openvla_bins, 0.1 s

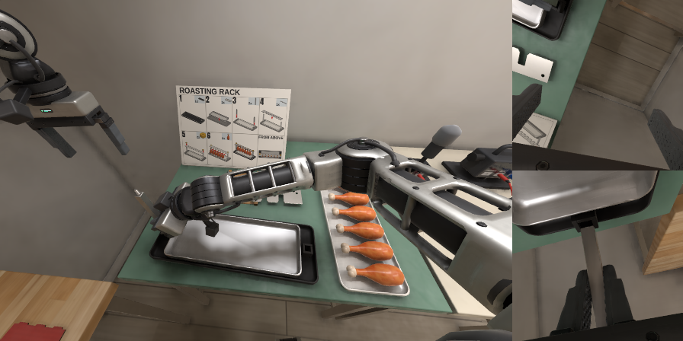R -250 123 439, -76 37 53, -14 71 -69, 13. L -365 -47 389, 0 70 72, -100 5 -5, 110. Base. Head -4 46. Camera 498, 0 -70 -72

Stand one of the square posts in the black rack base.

128 129 130 128 128 128 1 128 128 128 128 128 128 255 128 128 128 128 128
